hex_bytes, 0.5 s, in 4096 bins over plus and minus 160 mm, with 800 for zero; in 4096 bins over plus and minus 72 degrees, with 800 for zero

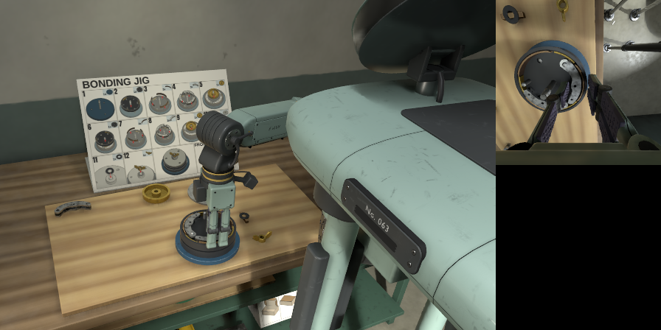R -20 642 760, 0 100 0, 33 0 -94, 33. Base. Camera 726, 4 52 85, 100 -8 0

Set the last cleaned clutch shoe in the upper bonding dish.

7FB81D863800800800BAB800800800
